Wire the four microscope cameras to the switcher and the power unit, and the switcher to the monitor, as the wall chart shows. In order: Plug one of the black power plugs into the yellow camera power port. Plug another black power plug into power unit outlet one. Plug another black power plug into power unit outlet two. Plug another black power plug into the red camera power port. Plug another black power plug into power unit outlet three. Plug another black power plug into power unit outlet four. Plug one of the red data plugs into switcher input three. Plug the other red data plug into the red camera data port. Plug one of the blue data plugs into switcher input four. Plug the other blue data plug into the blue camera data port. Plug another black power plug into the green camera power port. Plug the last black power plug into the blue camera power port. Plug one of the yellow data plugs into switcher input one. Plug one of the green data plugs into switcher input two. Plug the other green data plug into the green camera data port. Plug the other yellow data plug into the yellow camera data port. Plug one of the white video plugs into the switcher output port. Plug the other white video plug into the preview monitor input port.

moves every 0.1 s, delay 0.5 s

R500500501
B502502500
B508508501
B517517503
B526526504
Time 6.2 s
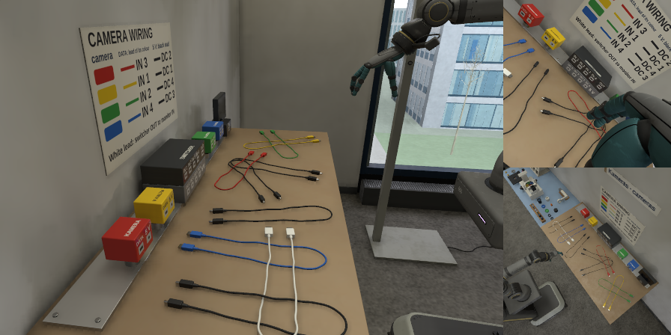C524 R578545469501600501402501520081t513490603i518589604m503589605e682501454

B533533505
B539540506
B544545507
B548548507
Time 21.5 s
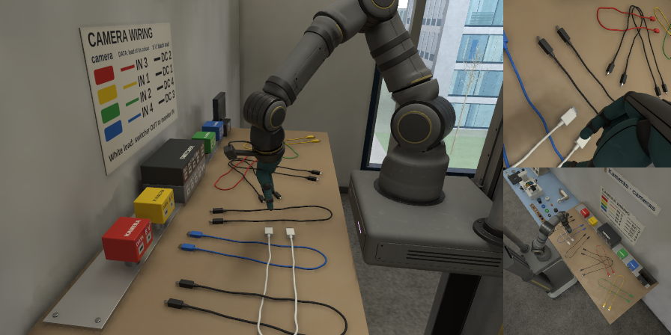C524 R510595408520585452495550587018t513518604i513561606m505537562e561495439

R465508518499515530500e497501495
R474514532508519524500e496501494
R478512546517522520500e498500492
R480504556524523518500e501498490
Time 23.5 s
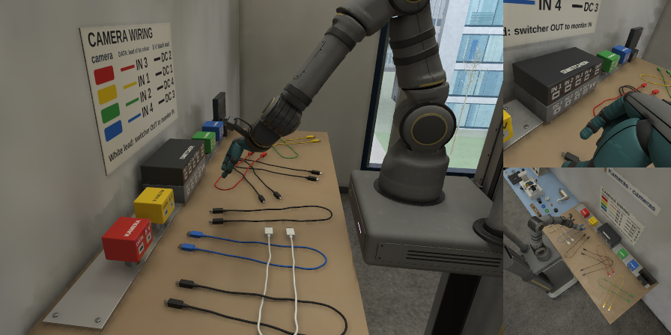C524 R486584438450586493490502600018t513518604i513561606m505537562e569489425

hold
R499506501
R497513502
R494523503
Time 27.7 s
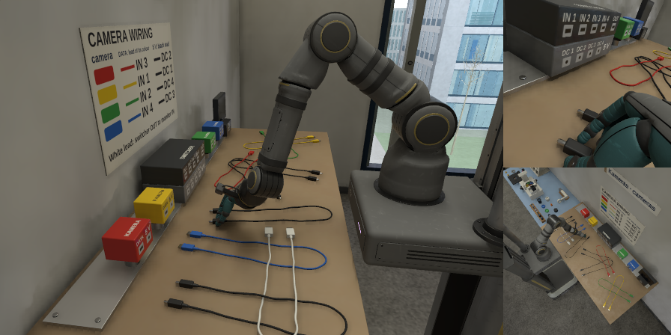C524 R480621440451587495492501600007t513525605i513552606m505537562e538511428

R499493501t505538477i508466475
R496484500500501500500t504531484i506472482m500500497
R494477499500503500500t502523490i504478488m500500497
R487474497500506500500t502516494i503484493
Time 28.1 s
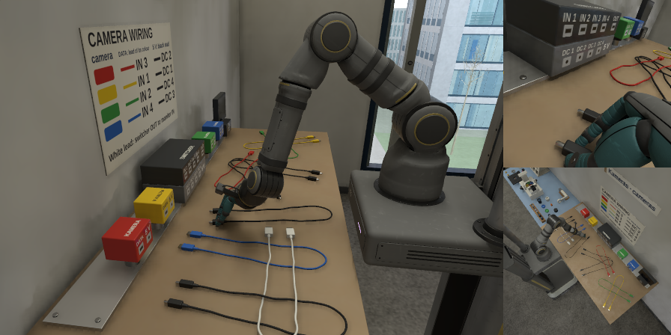C524 R480621440451587495492501600004t513526605i513548606m505537562e538511428

R479474495500509500500m500500497
R472477492500512500500i503483492
R468480490500514500500
R468485491500514499500m500500498
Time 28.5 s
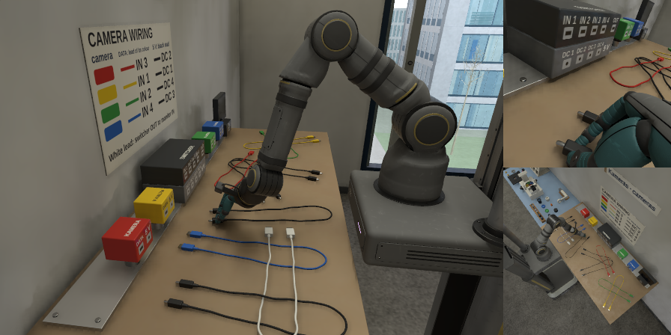C524 R480618440451587495492501600000t513529604i514547605m505537559e540509428

R469489494500511499500
R473493496499507500500t503520491i500480489m500500498
R479496499t505524489i501476486m500501498
R486498500t506528487i502473484
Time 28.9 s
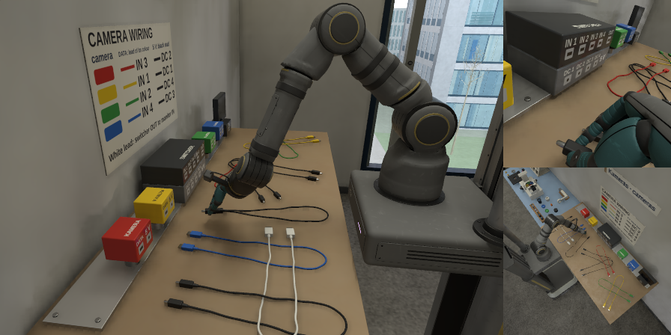C524 R473611439451587500501501600001t513528604i515547605m505537556e540508427

R492499501t506522491i502480489
Rt506517494i502485493
hold
hold
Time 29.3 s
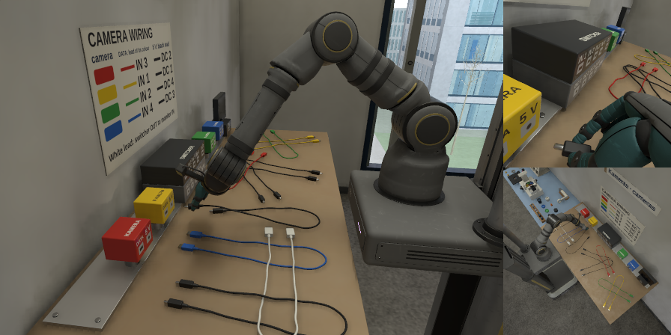C524 R464607437452588505513501599000t511529604i516546605m505537554e537513426

hold
hold
hold
hold
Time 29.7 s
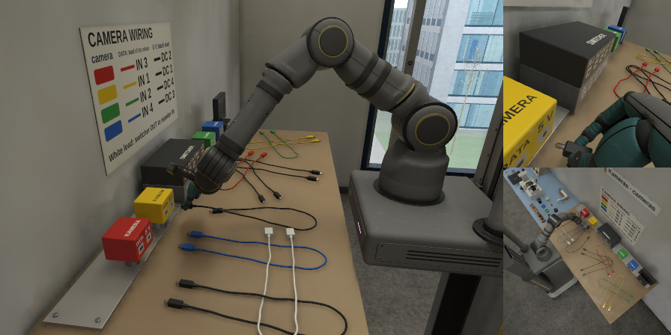C524 R462607437452587505513502599002t513528604i514546605m505538552e536514426

hold
hold
R499499501501500499500
R498499501502499498500
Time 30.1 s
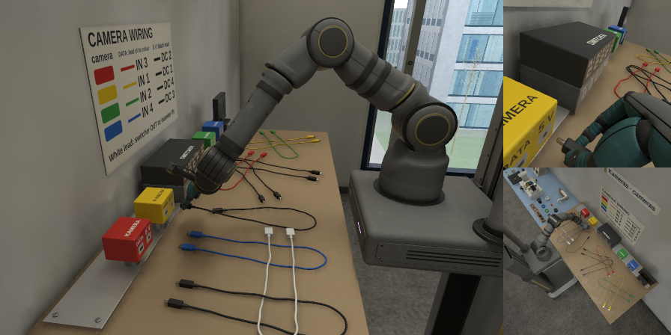C524 R462607437451587505513502599002t515528604i514546605m505538552e536514426

R496499501504497497500
R494499501505496496500
R494499501505495496500
R494499501505496496500
R496499501504496497500
R497499501t501518493
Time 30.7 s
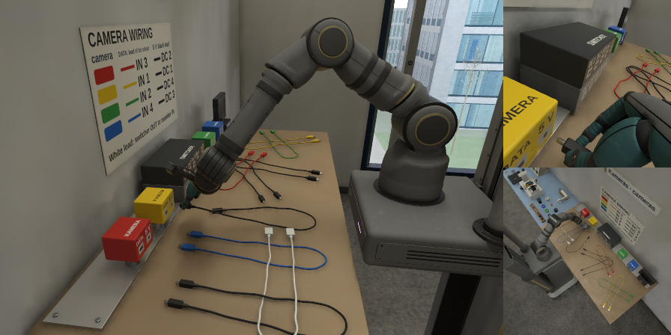C524 R461607437452588506513501599002t515528604i514546605m505538552e536514426

hold
hold
hold
hold
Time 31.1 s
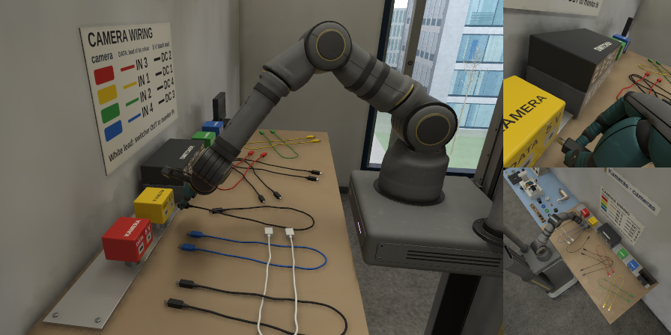C524 R459607437456589508508495600002t515528604i514546605m505538552e535516425

hold
hold
hold
R499500501499500499500t500517494
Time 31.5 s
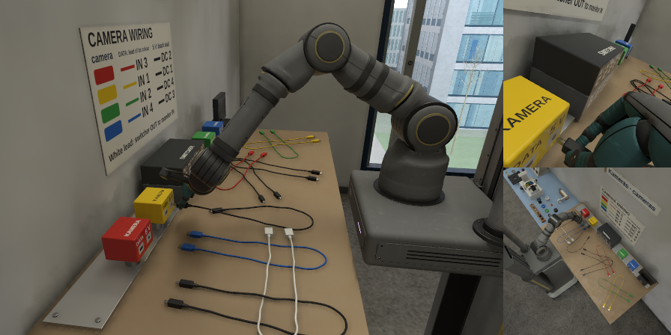C524 R459607437457590509506493600002t515528604i514547605m505538552e535516425

R498500502498501499500
R497500502
R496500502
hold
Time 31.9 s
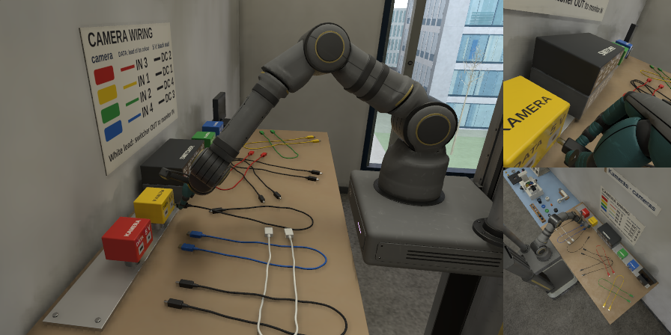C524 R459607437457590509506493600002t515528604i514547605m505538552e535516425

R497500501500500499500
R497499501
R496499501
R495500501
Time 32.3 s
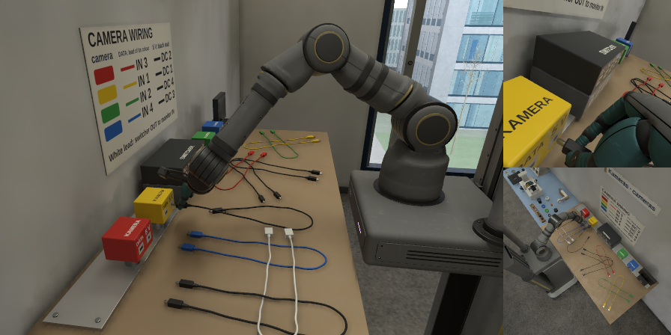C524 R458607437457590508507494600002t514528604i514547605m505538552e534517425

R495500501t502519493i503482492
R494500501t503523490i504479489
R494500501t504527487i505475486
R494500501t504529485i505471483
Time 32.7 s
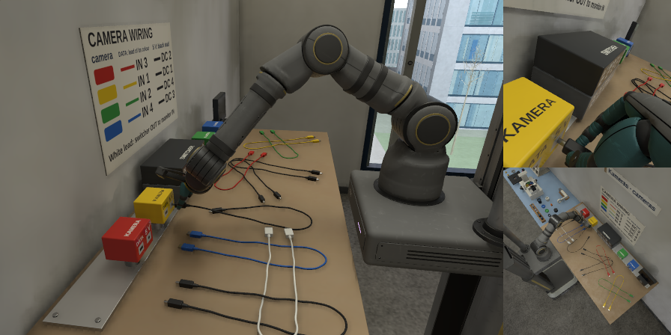C524 R457607438458590508507494600002t514528604i514547605m505538552e534517425

R494500501t506532483i507469480
Rt507535479i508466476
R495500500t508534480
R495500500
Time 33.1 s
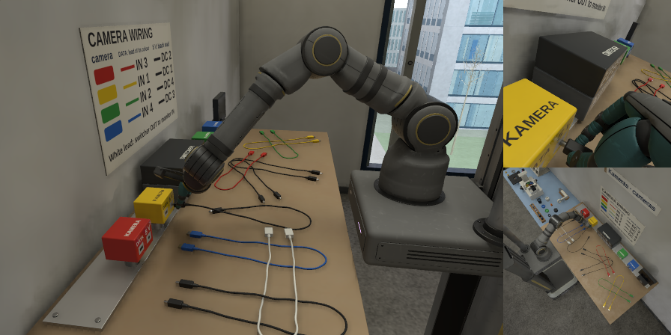C524 R457607438459591508507494600001t513529604i514547605m505538552e534518426

Rt509534480
hold
hold
hold
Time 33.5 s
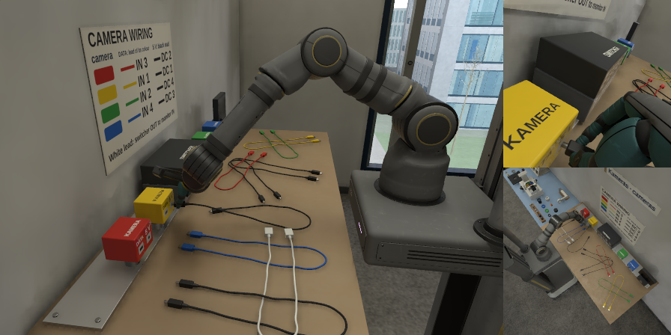C524 R456607438459591508507494600000t511530603i514547605m505538552e533518426

R495501499500501501500
R495501499500502501500
R495501498500504501500
R495501498500504500500
R495501498500504500500
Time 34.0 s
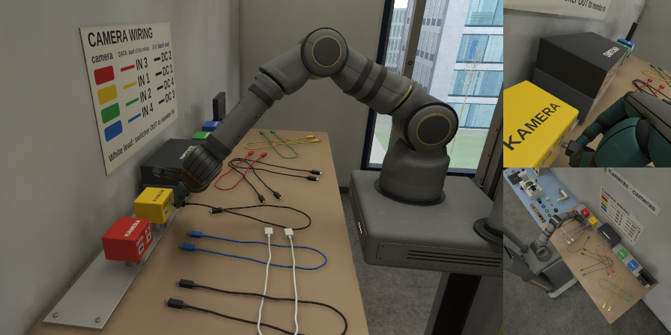C524 R456607438459591508507494600000t511530603i514547605m505538552e533518426

R495501498500504500500
R495500498500504501500t510534480
R495500497500504501500
hold
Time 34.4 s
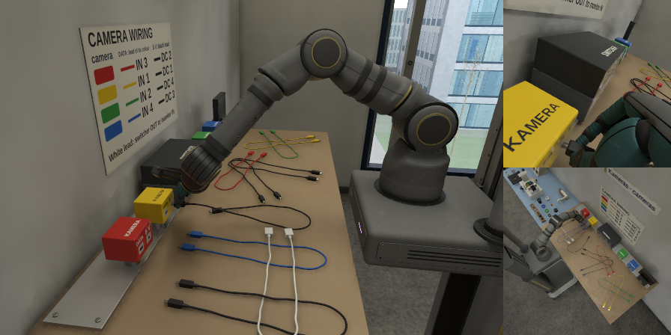C524 R456607438458590510511494599000t511530603i514547605m505538552e533519425

R495501498499502500500
hold
hold
hold
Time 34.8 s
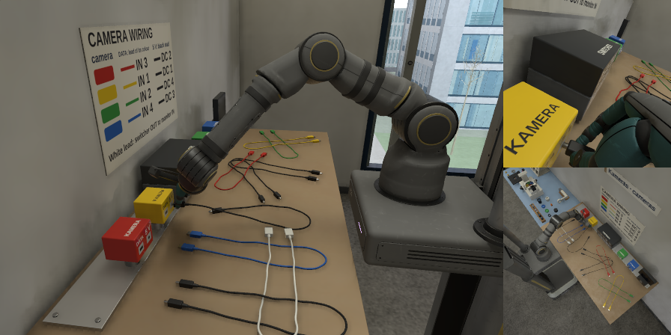C524 R456607438459590512516494599000t511530603i514547605m505538552e532521424

hold
hold
R495500499500500501500
Rt510534480
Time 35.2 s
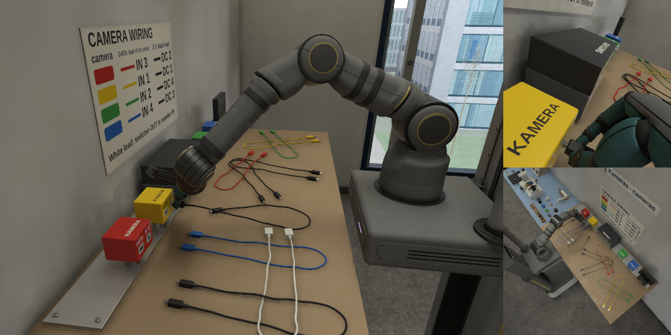C524 R456607437459591513518494598000t512530603i514547605m505538552e532521424

R494500499500501501500
R493500499500502500500
R493501499500502500500
R494500499500502500500
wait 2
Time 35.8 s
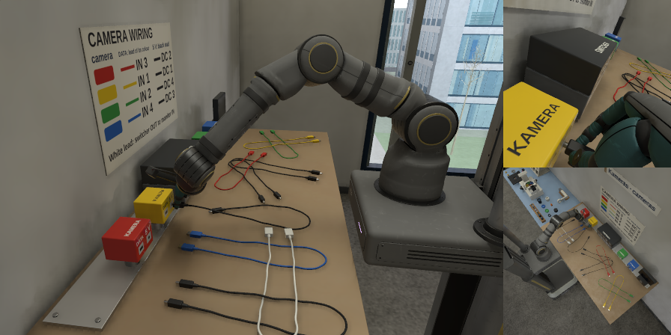C524 R456607437459590513518494598000t512530603i514547605m505538552e532521424

hold
hold
hold
R497500500500498501500
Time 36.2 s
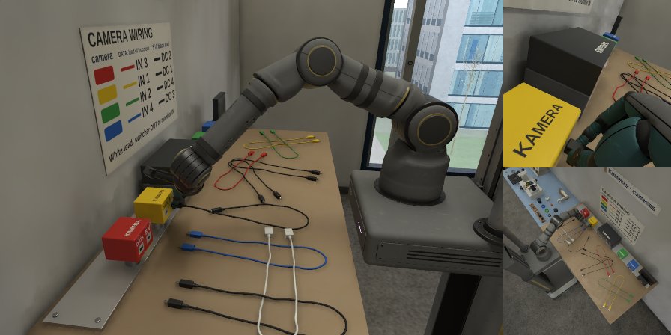C524 R455607437460591514521494598000t514530604i514547605m505538552e531523424

R498500501500496501500
R499500501500495501500
R500500502500494500500
R501500502500494500500
R501499502499495500500
R501499502
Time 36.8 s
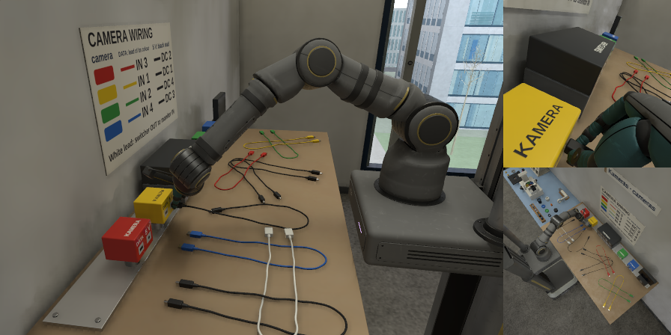C524 R455607437460590514520494598000t514530604i514547605m505538552e531522424

R501499502500498500500
R500499501500499500500
hold
R500499501
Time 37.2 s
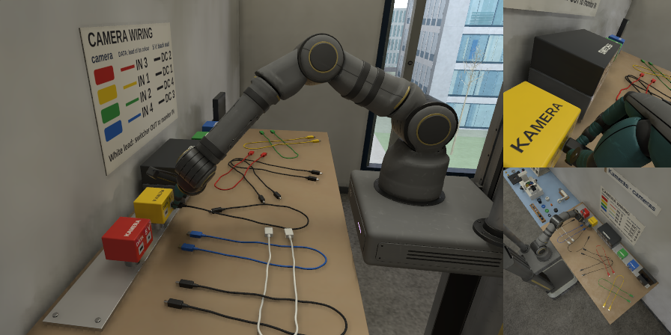C524 R456607437459590511514494599000t516529604i514547605m505538552e532520425

hold
hold
R500499502500499500500
R501499502500498500500
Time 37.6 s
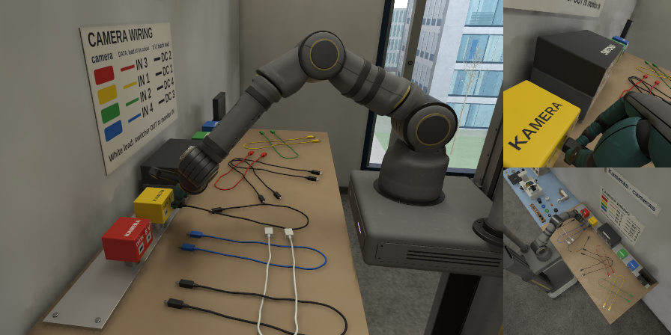C524 R456607437459590510512494599001t516529604i514547605m505538552e533520425

R501499502500497500500t504534480
R502499502
R502499502500498500500
hold
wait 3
